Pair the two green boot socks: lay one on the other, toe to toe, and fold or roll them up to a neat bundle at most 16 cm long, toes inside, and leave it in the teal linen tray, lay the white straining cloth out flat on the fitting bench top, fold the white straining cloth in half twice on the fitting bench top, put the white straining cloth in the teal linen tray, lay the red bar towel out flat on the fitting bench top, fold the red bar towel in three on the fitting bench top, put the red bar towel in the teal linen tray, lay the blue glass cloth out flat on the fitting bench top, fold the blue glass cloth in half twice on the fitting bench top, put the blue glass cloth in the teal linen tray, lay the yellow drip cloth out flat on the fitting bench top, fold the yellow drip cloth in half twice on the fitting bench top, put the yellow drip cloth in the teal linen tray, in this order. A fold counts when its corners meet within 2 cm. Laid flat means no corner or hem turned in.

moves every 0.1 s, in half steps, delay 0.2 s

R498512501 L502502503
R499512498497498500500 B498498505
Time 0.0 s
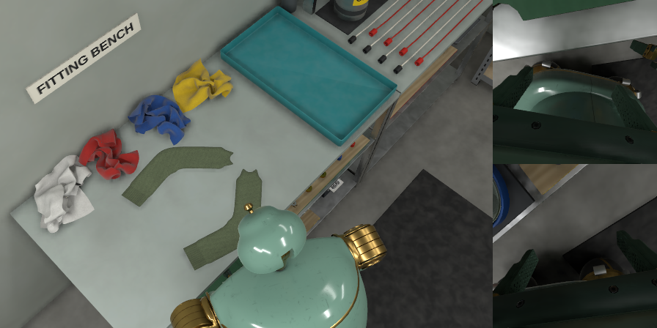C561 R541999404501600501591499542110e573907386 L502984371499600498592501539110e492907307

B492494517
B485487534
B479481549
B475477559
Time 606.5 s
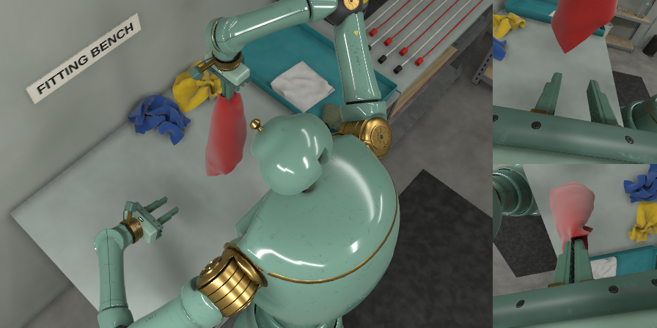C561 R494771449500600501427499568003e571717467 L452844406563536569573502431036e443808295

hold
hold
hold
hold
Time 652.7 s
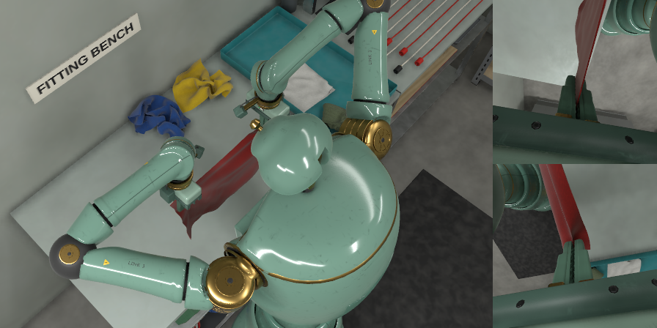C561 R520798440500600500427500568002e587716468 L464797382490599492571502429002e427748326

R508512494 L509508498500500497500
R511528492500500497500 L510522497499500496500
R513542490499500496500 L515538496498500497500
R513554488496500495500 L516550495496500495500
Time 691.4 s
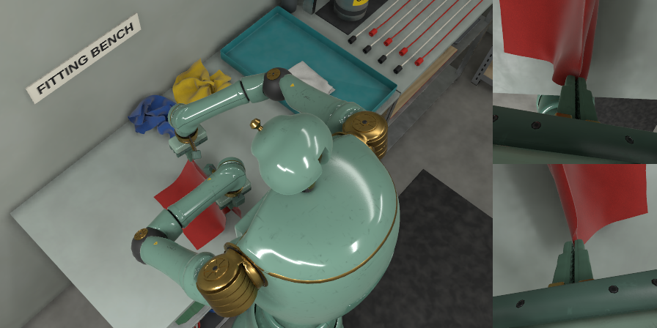C561 R463863457501600498419500441002e535782463 L494864414498600502582500557003e452807355

R514438449497502500500 L471442484497522502500
R516446448496504498500 L472450486497522502500
R519452448496506498500 L473456488497524500500
R524460449498510497500 L475460486499526498500
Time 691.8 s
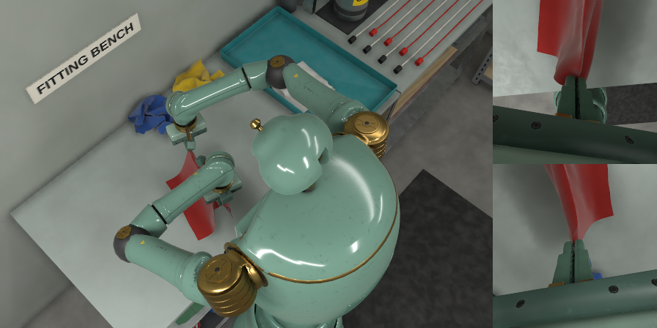C561 R463850458501600498411500454002e537774466 L486850411498600502590501543003e444797353

R533464450498514497500 L475464484500530500500
R543466450498516497500 L475466484500532500500
R550468453499518498500 L475470484500532500500
R555472453499520496500 L478474484500532500500
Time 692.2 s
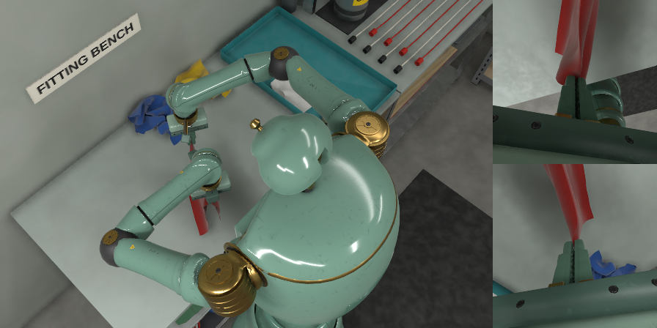C561 R465842458501600498403501474002e539768469 L480842408499600502597500524003e438791348

R558476454499520496500 L481476484498532501500e495506484
R558480454499520496500 L484478485498532501500
R560484457499522496500 L488480487499532498500
R560488457498524497500 L492486489499532498500
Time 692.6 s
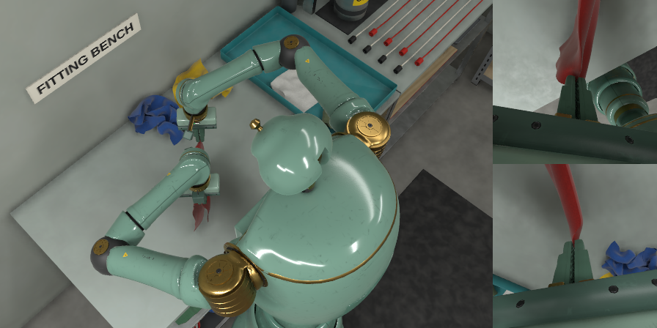C561 R473836456501600498400501498002e545761473 L474836404501600502600499499003e434788342

R560492457498524497500e496498498 L496492491500530500500
R560498460498522494500 L501496492499528498500
R559500458497522492500 L507498490498526497500
R561502454497522492500 L512500486498524497500
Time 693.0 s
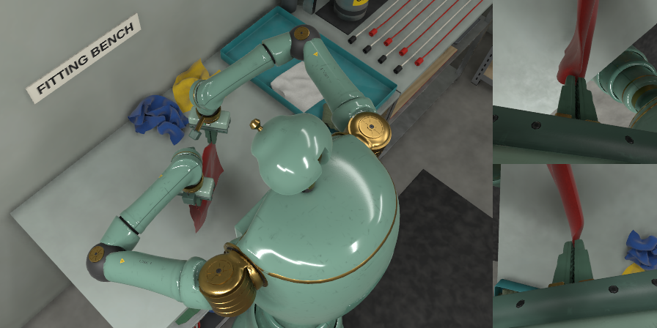C561 R482833452502600497402502521002e551756476 L471834402503600502597498476003e432788338

R563504450497520492500 L515500484498524497500
R565504446497520492500 L520500477496524495500
R566504445497522492500 L522500473496524495500
R568502444498522494500 L524500472496524495500e509522498
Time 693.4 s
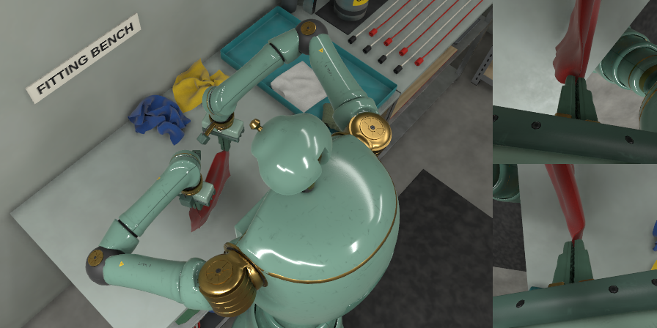C561 R493833445505600495408507539002e556752477 L473833399506600499591494458003e432789336

R570504440498522494500 L526498471498524497500
R569502438497522492500 L530498470498524497500
R564502442497522492500 L530500470496524495500
R561502444497520492500 L532500469495520494500
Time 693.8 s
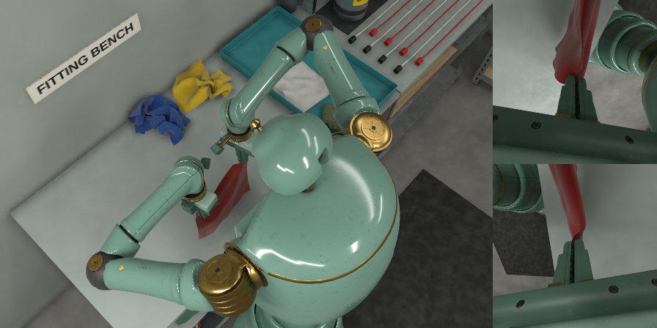C561 R506833433508599492417511554002e559750478 L477833392510599495582489443003e432790334

R558504444496516491500 L535502464495516494500
R561514441493512490500 L544510459492510493500
R563526440492506489500 L555520453490506490500e512534496
R559536445492502489500 L560530453490504490500
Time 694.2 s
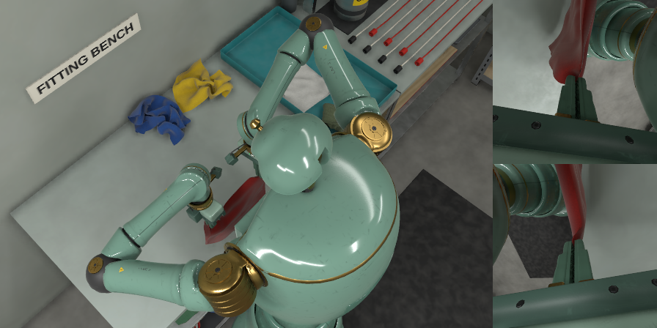C561 R519833422512598487426518565002e559748478 L483833385514599491572483433003e432791332

R553544450492502489500 L558538451488504491500
R540550463494502492500 L545546464491502494500
R530556473496502495500 L533556478495502496500e525548476
R521566482 L520566487
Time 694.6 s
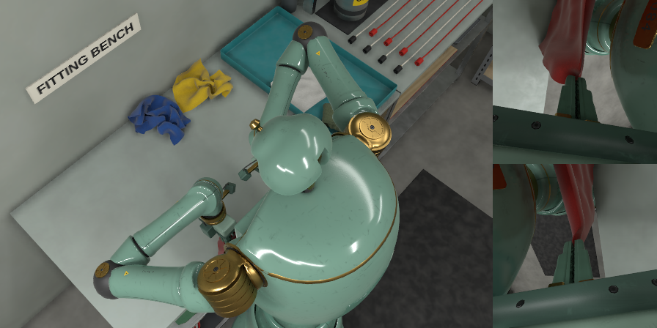C561 R530840411519596479429528565002e556755478 L494840375521596483568473432003e435798331

R513572488503502500500 L512572493501500502500
R502560499507500502500 L500560503504500505500
R488540514509500506500 L483538518506500508500
R470528533509500508500 L465524536507500510500e505506506
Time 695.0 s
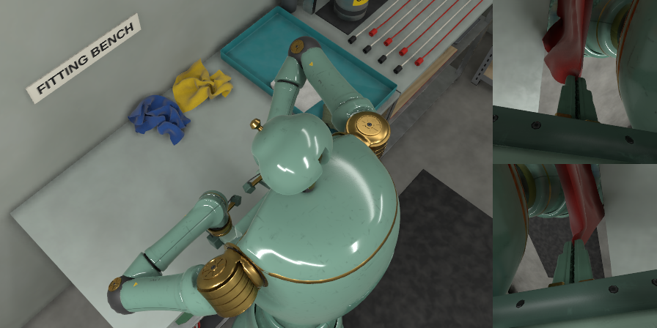C561 R533853409520595478431530566002e553767477 L497854373522596482568472432003e441809325

R456522548509498508500 L450518550507500510500
R447518555509498508500 L439518556506500508500
R441518555508500507500 L435518557507500510500
R441518552508500507500 L441518555507500510500
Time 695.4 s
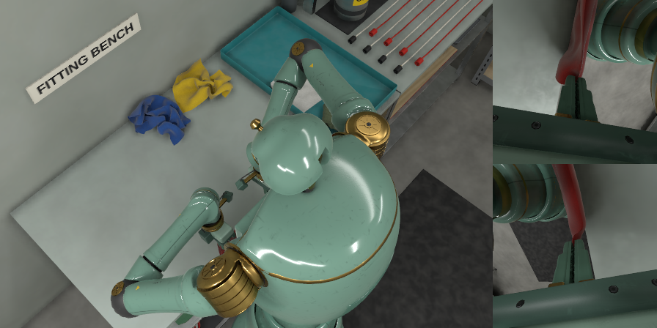C561 R524858417515597483429522566002e554769477 L488858381517598487569479431003e443812323

R446516548509500508500 L448516554507500510500e512508536
R452514546509500508500 L451512552507500510500
R453514548508500507500 L450512547506500508500
R453512548508500507500 L449510549508500507500
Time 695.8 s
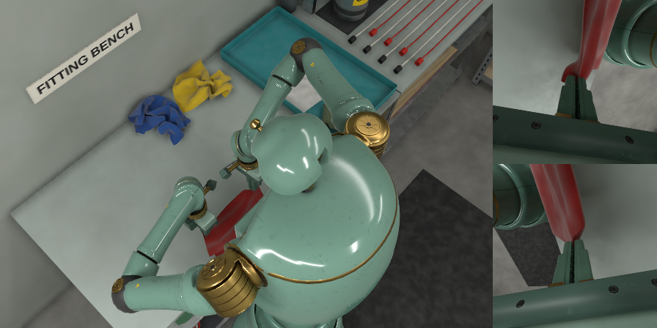C561 R511862429510599488428515567002e554769477 L475862393512599491570485430003e443811326

R455510546508500507500 L450508550509500508500
R461508542509500506500 L458502547509500508500
R468508537508500504500 L467498542508502507500
R475508526505500504500 L475496534506502505500
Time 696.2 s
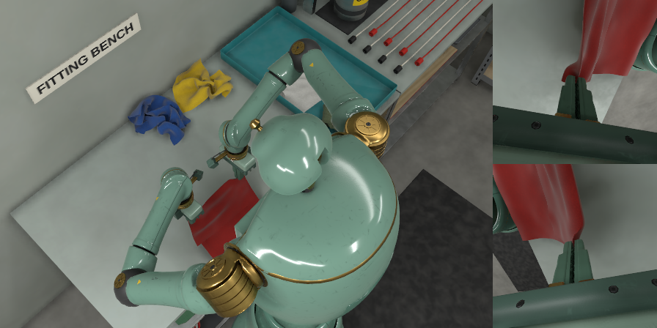C561 R500864439505600492427509568002e554769477 L463865404507600496571492430003e444812330

R482506519 L485496526
R493504510 L494498515502500503500
R501502502
hold
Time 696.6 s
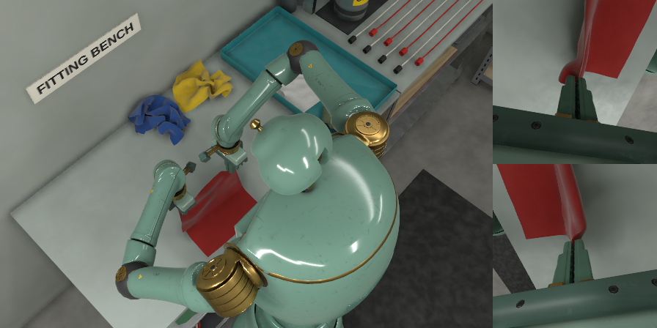C561 R494865445503600494427506568002e552770476 L457864410505600498570495429003e444811334

R506500495503498500500 L507494500
hold
hold
hold
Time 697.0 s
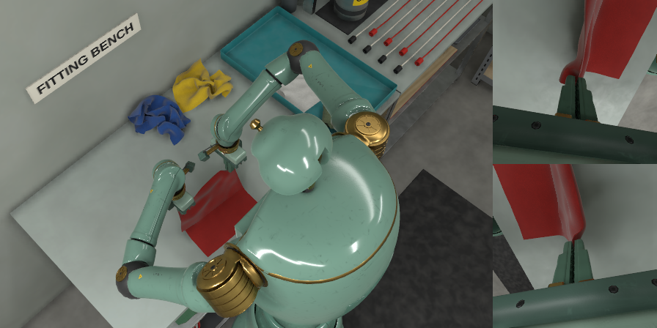C561 R494865446503600495427505568002e552770476 L457865410505600499571496429003e444811334

hold
R508504494
hold
R508504494
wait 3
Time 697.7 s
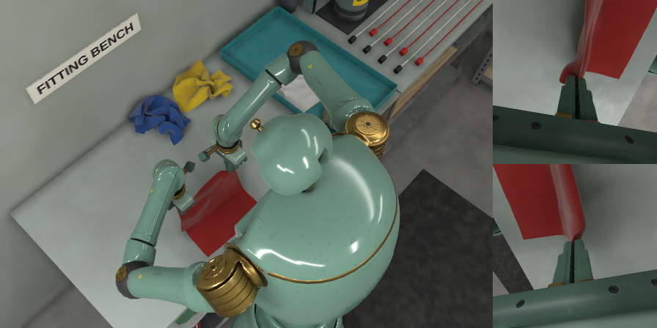C561 R494865446503600495427505568002e552770476 L457865410505600499571496429003e444811334

R508506494501500502500 L509504498502502503500
R510514493504502505500 L512512496504504505500
R514520492506504505500 L514520492508506507500
R519522488508504507500 L513526488509504508500e524524509
R522520483509504508500 L515524484507504510500
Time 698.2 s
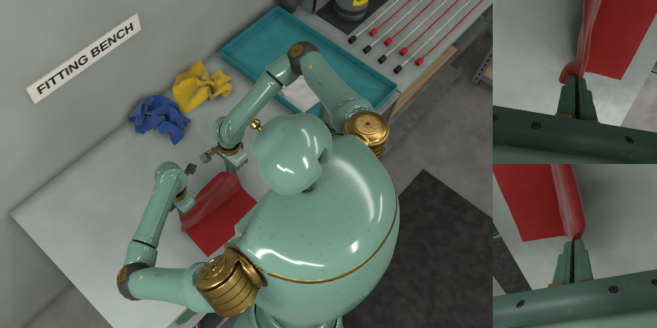C561 R494867445500600496428503569002e553771476 L457867410503600500570498428003e445812334

R526516478510504510500 L520516483508504511500
R531514474512504509500 L523510480510504510500
R534512472510504507500 L526508478510502510500
R533512470510502507500 L526508475508502511500
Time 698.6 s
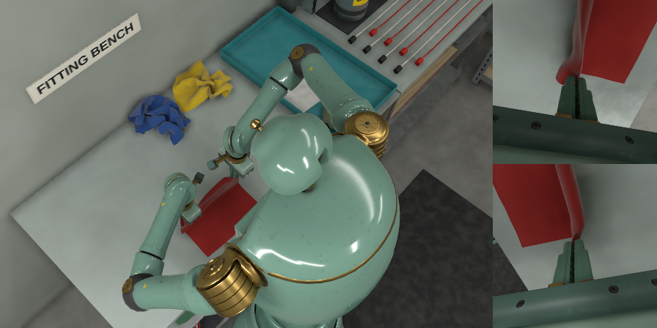C561 R498870442493600502430494571002e554774476 L460871407496600507567508427003e448817328

R531514472510502507500 L526512475508502511500
R531516474510502507500 L523516478509502508500
R529518476510502507500 L523518480509504508500
R529522476510500507500 L524520479507504510500
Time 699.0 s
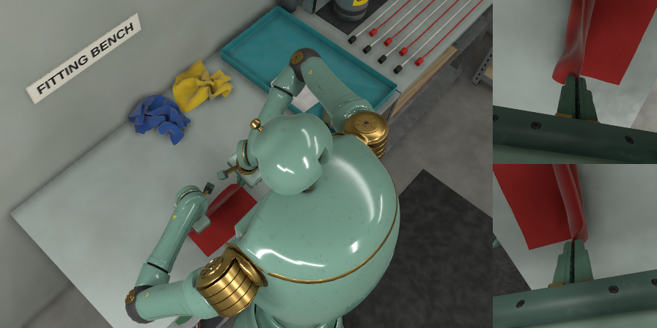C561 R503872436487599509433484572002e554777476 L465873402489598515566518427003e450820322

R530524477510500507500 L524524479507502510500
R530526480510502507500e490522490 L524526479507502510500
R528528481510502507500 L522526479509502508500
R527528480509500506500e504534489 L522528479508500507500
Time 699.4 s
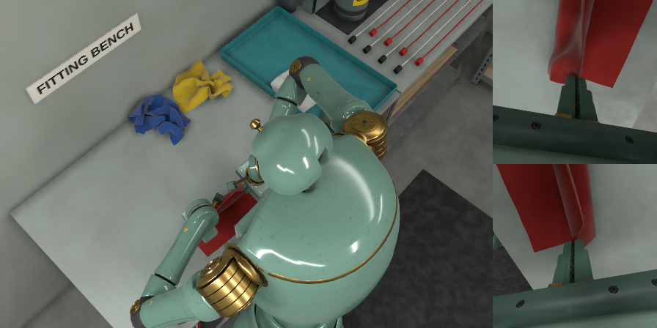C561 R508876432481597516435475571002e555784474 L469877399484596521563527427003e453823316

R526530481509500506500e517542490 L522532479506500508500
R525534484509500506500 L520532480506502508500
R522536483508500504500 L520532483505502506500
R518534484505500504500 L515532486505500506500
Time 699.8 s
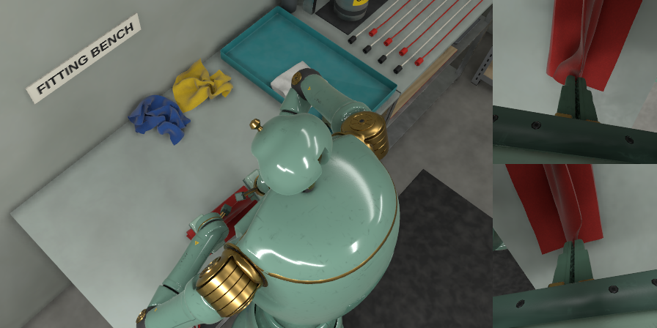C561 R512882429476594522437467570002e557793472 L473883395479594527561534429003e457825310

R515532486504500502500 L514530489504500505500
R512526489504500502500e498510494 L512524493
R510520493 L510518493501500502500
L508512494
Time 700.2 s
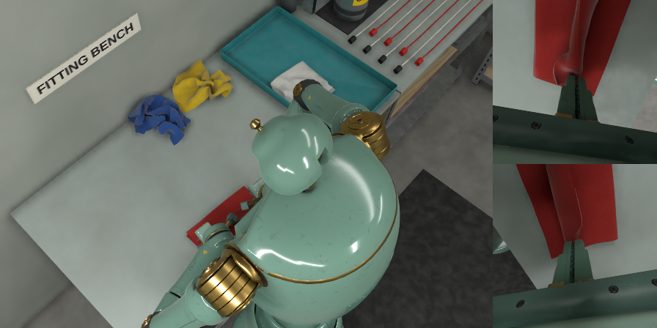C561 R514888426473593526438463569002e558801468 L475889393476592530560538430003e460827307

hold
R508504497
hold
hold
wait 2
